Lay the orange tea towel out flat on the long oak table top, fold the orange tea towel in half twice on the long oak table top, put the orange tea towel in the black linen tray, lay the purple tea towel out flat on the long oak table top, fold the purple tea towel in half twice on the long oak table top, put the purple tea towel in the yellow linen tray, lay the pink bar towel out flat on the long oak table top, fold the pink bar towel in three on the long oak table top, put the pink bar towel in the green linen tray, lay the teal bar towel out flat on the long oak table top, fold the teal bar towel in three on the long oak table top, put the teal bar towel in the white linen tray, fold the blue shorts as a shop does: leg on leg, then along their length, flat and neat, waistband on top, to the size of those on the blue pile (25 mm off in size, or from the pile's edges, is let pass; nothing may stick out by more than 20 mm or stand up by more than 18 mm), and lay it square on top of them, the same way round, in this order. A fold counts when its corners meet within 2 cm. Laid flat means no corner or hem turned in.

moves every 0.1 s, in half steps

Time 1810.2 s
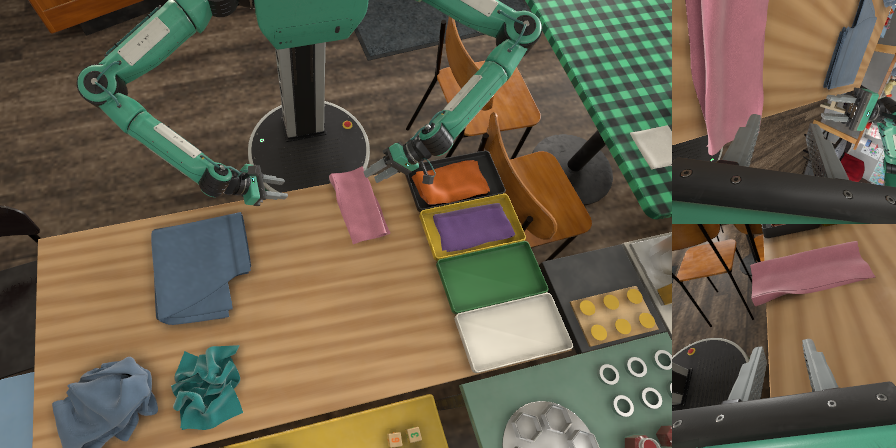C566 R474804409580558519523500403040e358742451 L537792413423561481441421485050e636730491

L489506509489496535500
L489506507489496533500
L489504507489496533500
L489504509490496535500
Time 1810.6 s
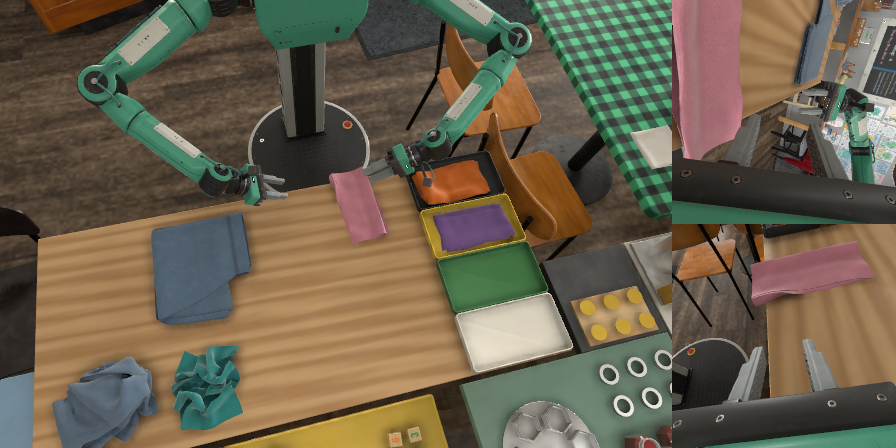C566 R474804409580558519523500403040e358742451 L534793414411538475463408491050e637747499

L491504507490496535500
L491504507490496535500
L489504509490496535500
L491504507489496533500
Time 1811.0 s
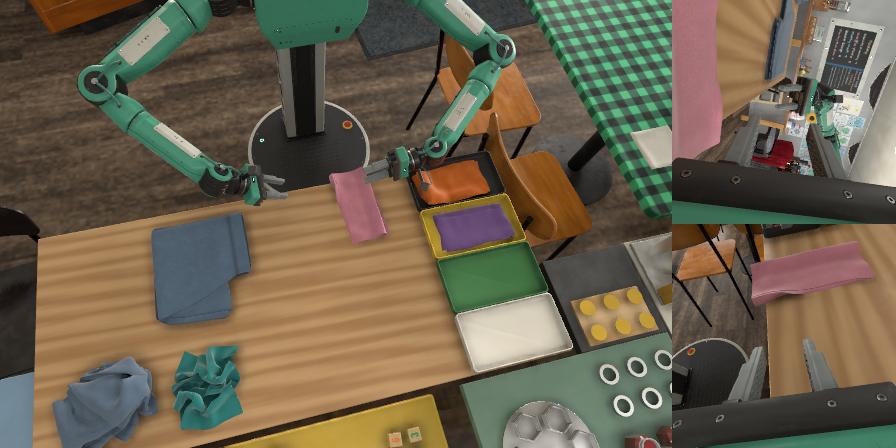C566 R474804409580558519523500403040e358742451 L532794415405513470488401496050e634765508

L493504509489494531500
L492506515492482521500e482556540
L492510521495472512500
L492510523497466506500
